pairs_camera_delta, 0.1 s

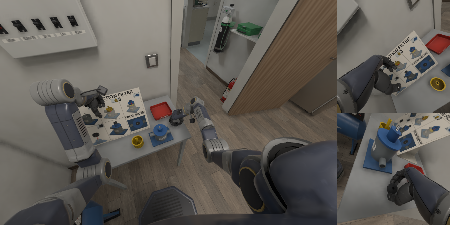R 57 82 862, 0 63 78, -100 -4 4, 28, tips 15 26 124, 24 68 125, 7 69 125, -10 43 56, -22 42 51. L -314 -11 542, 0 63 78, 25 75 -61, 44, tips 15 -17 124, 24 -76 125, 7 -76 125, -10 -40 66, -21 -39 60. Base. Camera 750, 0 -63 -78

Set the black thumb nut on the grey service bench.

R: position x=-1 y=+7 z=+9 rotation rx=+0.1 ry=+0.0 rz=+0.0 grip=-15 thumb thumb_x=+3 thumb_y=+16 thumb_z=-4 index index_x=-1 index_y=-8 index_z=-2 middle middle_x=+0 middle_y=-8 middle_z=-3 ring ring_x=+0 ring_y=+0 ring_z=+0 little little_x=+0 little_y=+0 little_z=+0 | L: position x=+0 y=+0 z=+0 grip=+1 thumb thumb_x=+0 thumb_y=+0 thumb_z=+0 index index_x=+0 index_y=+0 index_z=+0 middle middle_x=+0 middle_y=+0 middle_z=+0 ring ring_x=+0 ring_y=+0 ring_z=+0 little little_x=+0 little_y=+0 little_z=+0 | base forward=+0 left=+0 turn_left=+0.0
